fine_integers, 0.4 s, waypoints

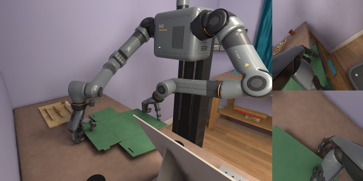R 606 -51 16, -49 -1 -87, 87 2 -49, 23, tips 17 19 108, 26 74 109, 6 44 75, -13 40 67. L 248 -14 13, 0 -1 -100, -14 99 -1, 69, tips 17 10 122, 29 -106 123, 6 -44 75, -13 -41 67. Base. Camera 780 574 445, -56 -76 -34, -80 60 -2
60582,-5113,1640,-19168,-19551,5179,2321,1740,1900,10752,2643,7363,10863,560,4380,7504,-1311,4027,6684,24840,-1384,1303,2199,-31316,115,6857,1719,1030,12175,2907,-10603,12324,560,-4352,7453,-1314,-4055,6655,0,0,0

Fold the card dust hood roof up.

59582,-5956,1675,-19160,-19521,5207,2342,1750,1906,10743,2623,7320,10866,560,4382,7515,-1314,4027,6695,24841,-1463,1180,2194,-31306,208,6488,1761,674,12255,2907,-10503,12414,560,-4355,7455,-1317,-4058,6597,4,0,2
